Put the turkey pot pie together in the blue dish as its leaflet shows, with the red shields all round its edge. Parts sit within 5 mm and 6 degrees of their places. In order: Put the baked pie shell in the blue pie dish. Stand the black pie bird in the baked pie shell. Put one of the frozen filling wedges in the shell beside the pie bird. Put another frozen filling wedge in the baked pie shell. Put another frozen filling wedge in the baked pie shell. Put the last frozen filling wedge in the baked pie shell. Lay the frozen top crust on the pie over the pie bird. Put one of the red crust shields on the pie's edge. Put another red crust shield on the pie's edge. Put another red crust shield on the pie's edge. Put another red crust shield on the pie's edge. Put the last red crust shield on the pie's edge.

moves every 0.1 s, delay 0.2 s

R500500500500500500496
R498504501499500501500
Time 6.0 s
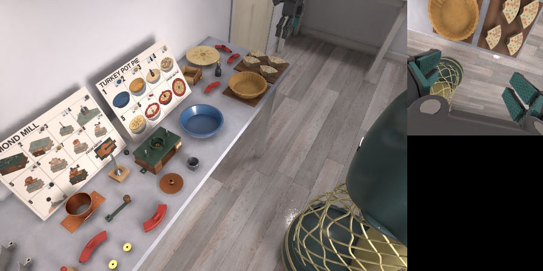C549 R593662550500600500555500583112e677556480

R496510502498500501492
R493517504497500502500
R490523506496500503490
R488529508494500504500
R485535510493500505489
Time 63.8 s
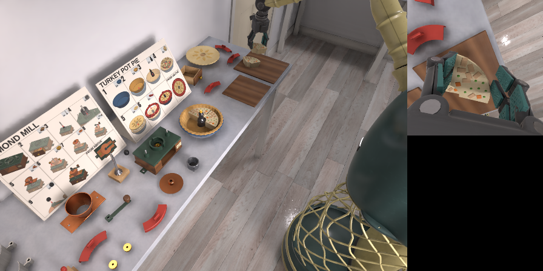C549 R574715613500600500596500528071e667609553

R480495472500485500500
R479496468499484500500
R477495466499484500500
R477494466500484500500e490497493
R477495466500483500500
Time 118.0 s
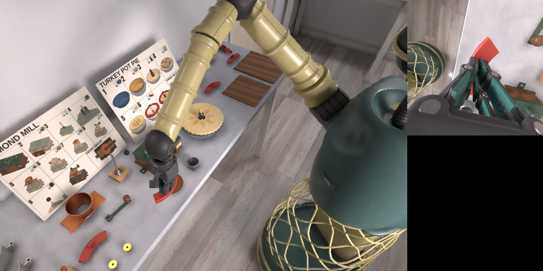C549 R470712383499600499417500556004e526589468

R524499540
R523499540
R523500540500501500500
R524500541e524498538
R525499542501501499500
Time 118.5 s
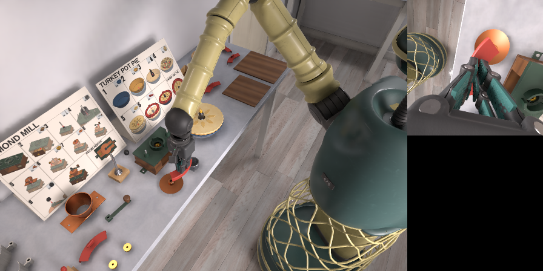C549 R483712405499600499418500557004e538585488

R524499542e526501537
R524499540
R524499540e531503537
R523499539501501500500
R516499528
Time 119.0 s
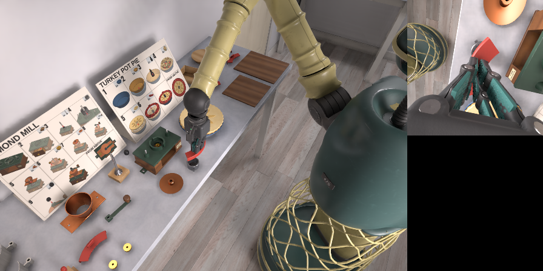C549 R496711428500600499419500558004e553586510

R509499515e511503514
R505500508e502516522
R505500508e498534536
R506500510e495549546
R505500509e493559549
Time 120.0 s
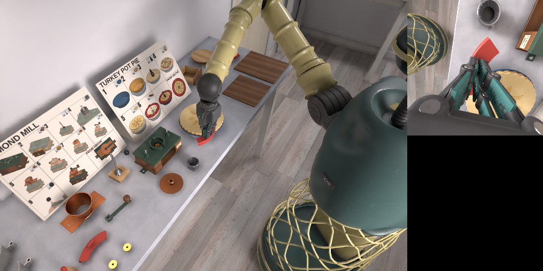C549 R505711443500600500419500559004e558624547

R508500516e503565526
R509500516e504562520
R511500516501501500500e506565517
R512501518
R512502521501500499500
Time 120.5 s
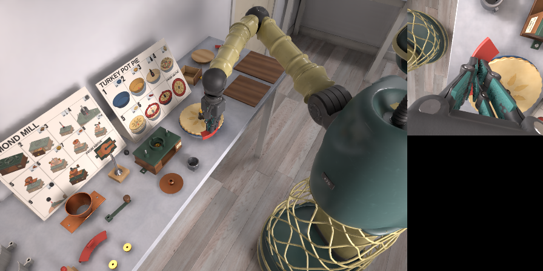C549 R510711451499600499419500559004e560661561

R512502521e511560506
R511502517e512544504
R509501513e510527503
R506500508
R503499503
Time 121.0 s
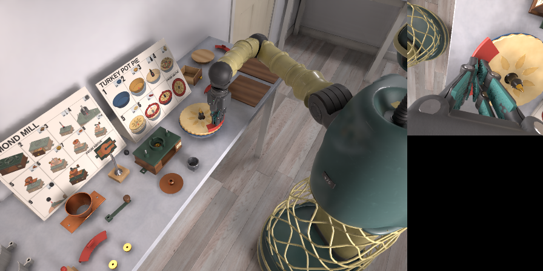C549 R515712462500600500420500559004e567691564

hold
hold
R500500499
R500503500
R500507500500501500500e504502501
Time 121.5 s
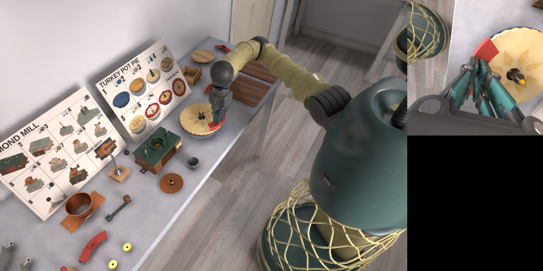C549 R516712463500600500419500559004e567692565

R500509500
R500510500e504501502
R500510500
R500509499e503500501
R500508499
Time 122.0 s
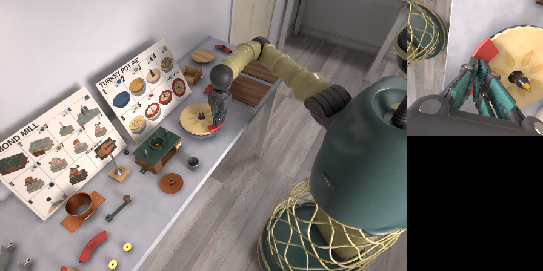C549 R516717463500600500420500560004e569694565

R501508499e504499502
R501505499
hold
R500500499
hold
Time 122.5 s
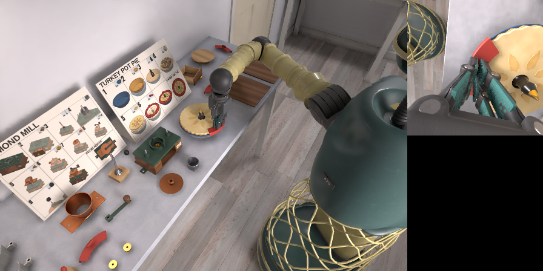C549 R516720463500600500420500560004e570693566

R500500500
R500500500500501500516
hold
R500500500500500500500
hold
R501497499
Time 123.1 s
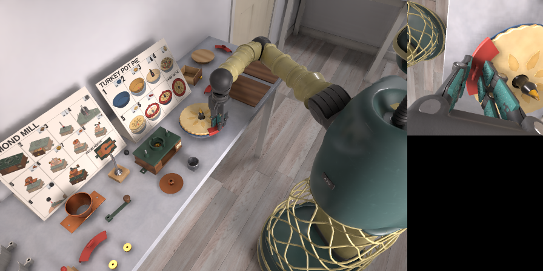C549 R516720463500600500420500560022e570693566

R501492499
R500488499500500500504e498488501
R500485499
R501482499
R500480499
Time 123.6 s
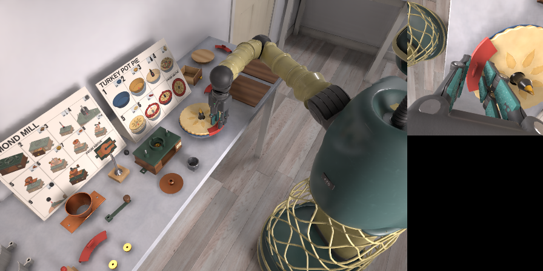C549 R516716463500600500420500560026e569690566

R500485500
R500493500
R500499499500500500505
hold
hold
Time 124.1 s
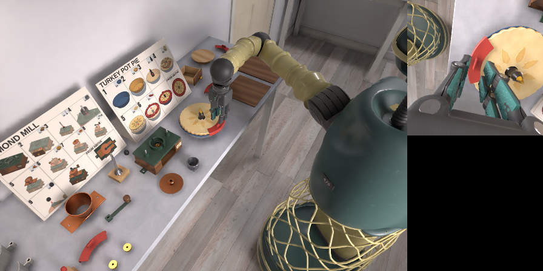C549 R516710463500600500420500560028e568687565

R500499500500500500497
hold
hold
R501500499
hold
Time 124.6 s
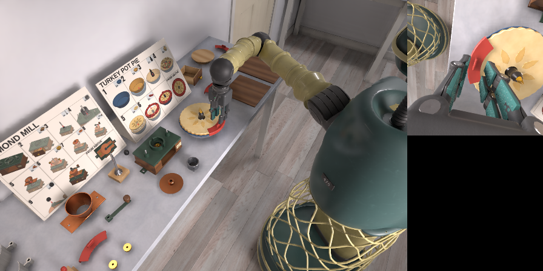C549 R516710463500600500420500560028e568687565

hold
hold
Re501494501
hold
hold
Re501494501
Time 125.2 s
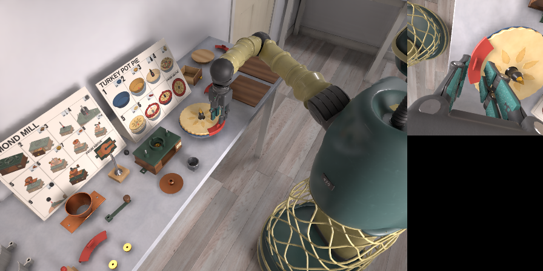C549 R516710463500600500420500560028e568686566

R500500500
hold
Re501495500
hold
hold
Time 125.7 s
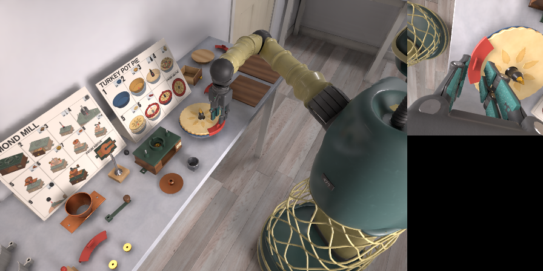C549 R516710463500600500420500560028e569684566

hold
Re501495500
hold
hold
hold
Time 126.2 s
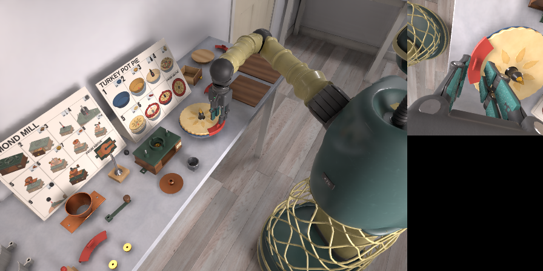C549 R516710463500600500420500560028e570682566

Re501495500
hold
hold
hold
Re500495500
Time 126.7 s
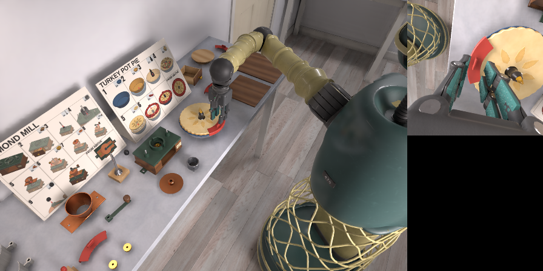C549 R516710463500600500420500560028e570681566

hold
Re500494500
hold
Re501494500
hold
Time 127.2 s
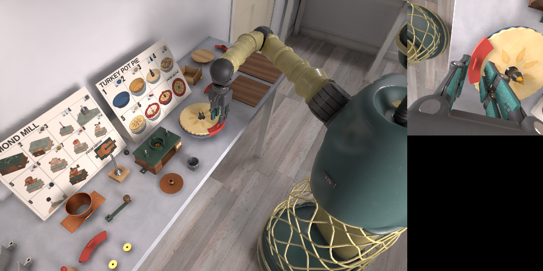C549 R516710463500600500420500560028e570680567

hold
hold
Re500496500
hold
hold
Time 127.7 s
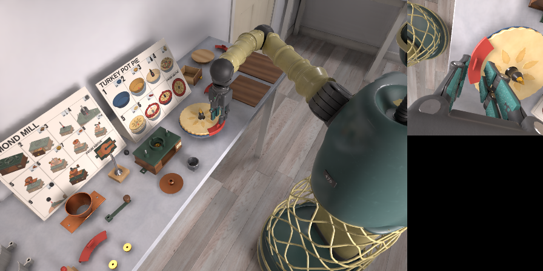C549 R516710463500600500420500560028e571678567

Re500496500
hold
hold
Re501496500
hold
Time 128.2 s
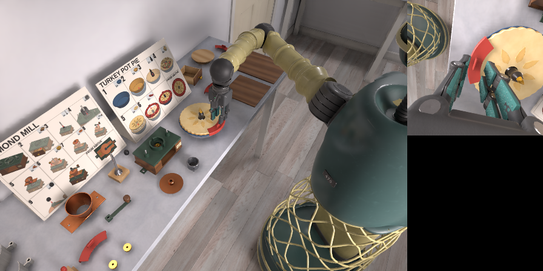C549 R516710463500600500420500560028e571677567

hold
hold
hold
hold
hold
hold
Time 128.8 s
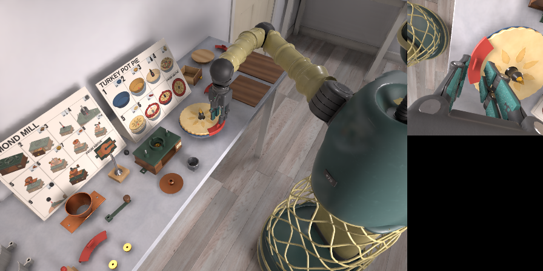C549 R516710463500600500420500560028e571676567

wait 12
R496499494
R492499488
R487499481501499500500
R483498476
R479498471500499500500
R477498467500498500500
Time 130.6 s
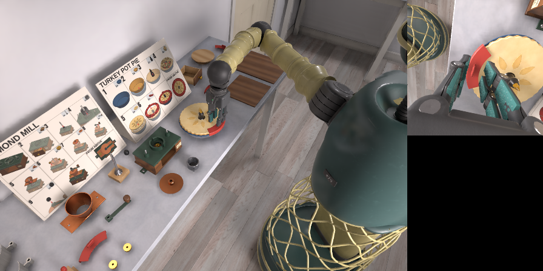C549 R511709457500600501420500560028e561671562

R475498464
R474498463499498501500
R474497463
R473497464500499500500e462487470
R473498463500498500500
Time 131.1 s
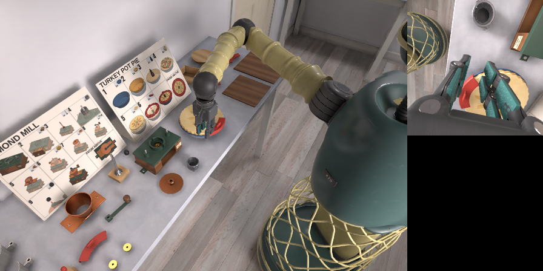C549 R498709438500600500418500557028e539662548

R473498463
R473497463499498501500
R472498463e469492466
R472498463500499501500
R472499464500498501500
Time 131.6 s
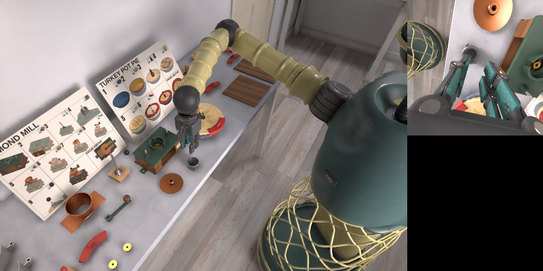C549 R483707418501600500416500555028e520655530

R472500465e475495466
R471501466499499501500
R470501467499499501500
R471502467e480498465
R471502467500499501500
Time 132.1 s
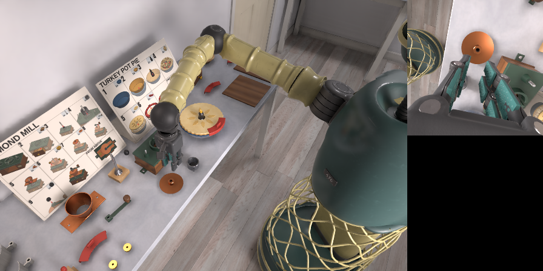C549 R467708399501600501415500553028e506651510

R469503467e482500463
R468503468
R469505468e485502464
R468505468
R468506469e487504462
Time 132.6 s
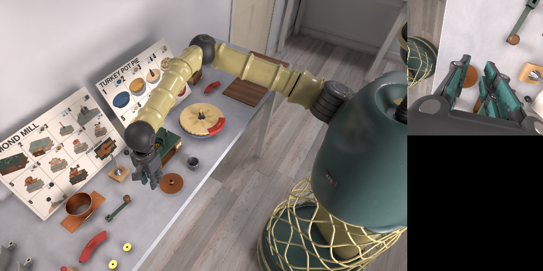C549 R451710381501600501414500552028e497651489

R468505469500499501500
R468505470
R468505469e490505460
R468506469
R468506469e493507457
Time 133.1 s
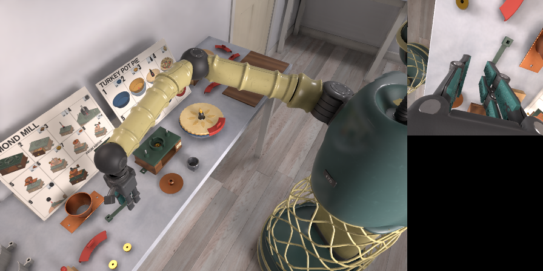C549 R433713363501600501414500551028e490653466

R468506469499499501500
R468505470
R470505472e499508453
R474504476500500502500
R478503480
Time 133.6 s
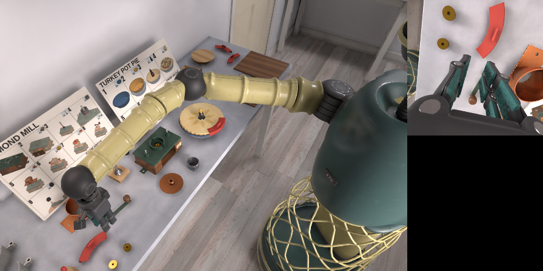C549 R416716346502600500413501550028e488657439

R483501486
R489501490
R494500496
hold
hold
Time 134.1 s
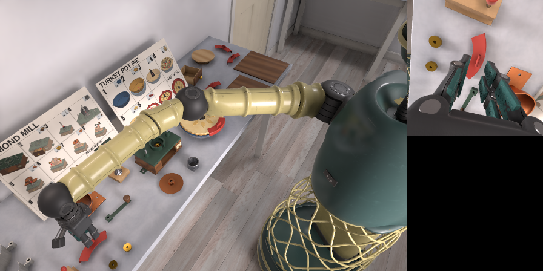C549 R407718337501600500414500550028e489659425

R500499500
R500501499500500500503
R500506499
R500512500500500500492e499509501
R499516500
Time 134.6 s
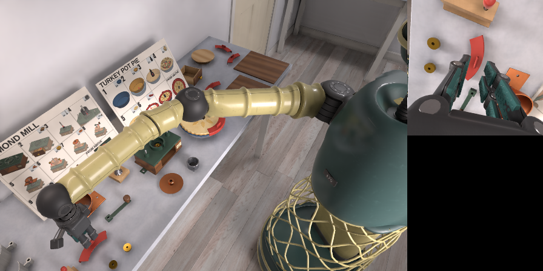C549 R407718337500600500414500550031e489660425

R499518500500500500491
R500518499
R500517499500501500500
R499514500
R499511500
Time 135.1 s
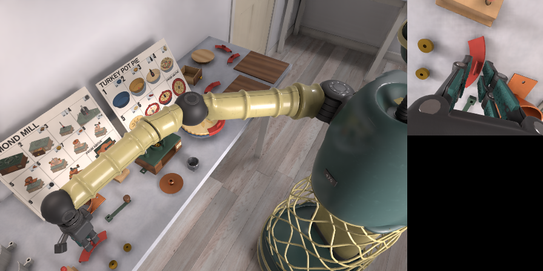C549 R407728337500600500414500550022e489665424

R500505500500500501503
Re500504502
hold
R500500500500500500475
hold
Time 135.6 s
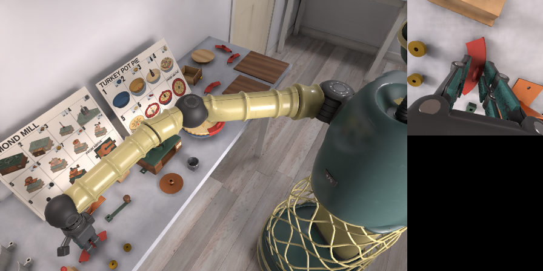C549 R406731337500600500414499551025e489667424

hold
hold
hold
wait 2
R501494500
R501487501
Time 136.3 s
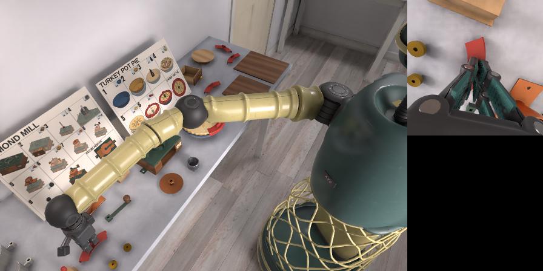C549 R406731337500600500414500551004e489667424

R501479502
R502476502
R503475502
R504475505e500490506
R505478510
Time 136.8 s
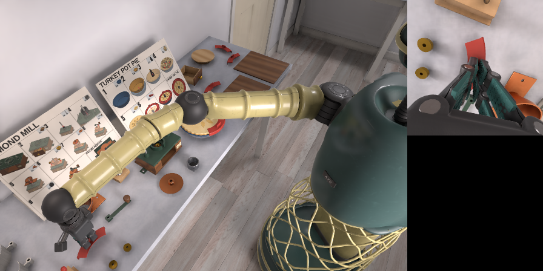C549 R407722338499600500414499551004e489660426

R508480515500499499500
R513482523500497499500
R517485529500497499500e499490544
R520485536500497499500
R522487539500496499500
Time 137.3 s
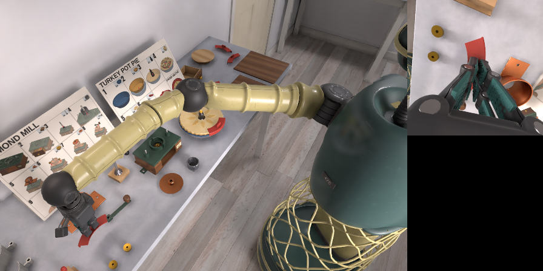C549 R412711346499600500413499549004e489654442

R524488540500496499500e506494552
R523486539500496499500
R523487539500496499500
R523486539501496499500e510495545
R523487540501496499500
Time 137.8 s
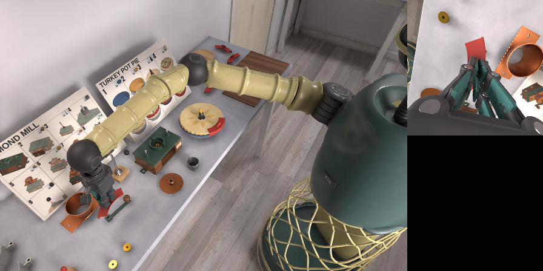C549 R423704367499600500409499542004e492649470

R522489540500496499500
R522491541500496499500e515500543
R521493542500495499500
R520497543500495499500
R520499543501495499500e519506541
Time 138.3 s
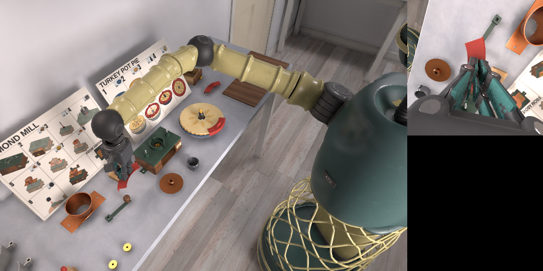C549 R435698390499600500406499535004e500648495

R521500543501494499500
R521501544501494499500
R521500544500495499500
R521500543500495499500e524510539
R520500543500494499500
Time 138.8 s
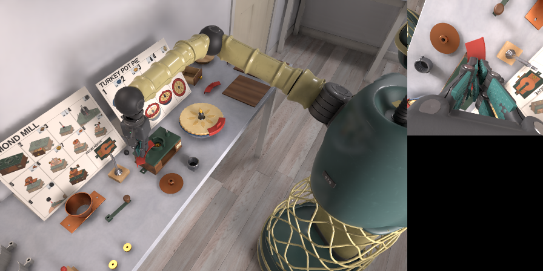C549 R446698414499600500403499525004e512651517

R520501543501494499500
R521500543501495499500
R521499543500495499500e530514533
R520499544500495500500
R519500544501495500500
